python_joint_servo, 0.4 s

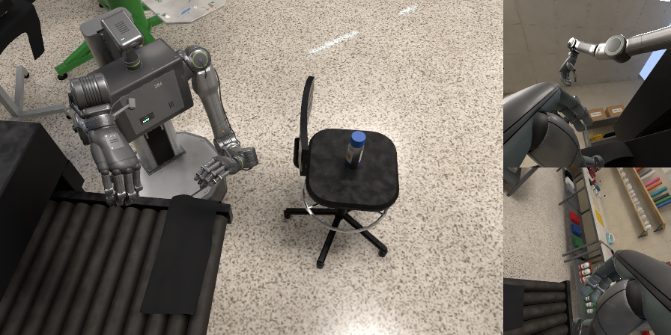R joints 119 29 31 0 -105 -20, 771 -318 1332, 13 -41 -90, 99 12 9, 35, tips 17 29 148, 25 83 149, 4 83 149, -15 84 145, -32 86 130. L joints 30 -4 105 96 -57 -46, 588 -58 896, 11 -98 -16, -15 15 -98, 49, tips 17 -22 148, 25 -89 149, 5 -89 149, -15 -90 144, -32 -92 130. Torso joints 460. Camera 1396 -335 2145, -48 30 -82, 61 79 -7
right.servo_j([2.081, 0.514, 0.536, 0.006, -1.827, -0.347])
right.gripper.move(0.035)
right.move_thumb(0.017, 0.029, 0.148)
right.move_index(0.025, 0.083, 0.149)
right.move_middle(0.004, 0.083, 0.149)
right.move_ring(-0.015, 0.084, 0.145)
right.move_little(-0.032, 0.086, 0.130)
left.servo_j([0.517, -0.070, 1.839, 1.680, -1.002, -0.800])
left.gripper.move(0.049)
left.move_thumb(0.017, -0.022, 0.148)
left.move_index(0.025, -0.089, 0.149)
left.move_middle(0.005, -0.089, 0.149)
left.move_ring(-0.015, -0.090, 0.144)
left.move_little(-0.032, -0.092, 0.130)
torso.move(0.460)

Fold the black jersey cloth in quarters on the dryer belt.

right.servo_j([2.076, 0.514, 0.544, 0.007, -1.829, -0.347])
right.gripper.move(0.036)
right.move_thumb(0.018, 0.029, 0.148)
right.move_middle(0.005, 0.083, 0.149)
left.servo_j([0.521, -0.079, 1.797, 1.724, -1.012, -0.856])
left.gripper.move(0.052)
left.move_thumb(0.018, -0.021, 0.148)
left.move_index(0.025, -0.090, 0.149)
left.move_middle(0.005, -0.090, 0.149)
left.move_ring(-0.015, -0.091, 0.144)
left.move_little(-0.033, -0.094, 0.130)
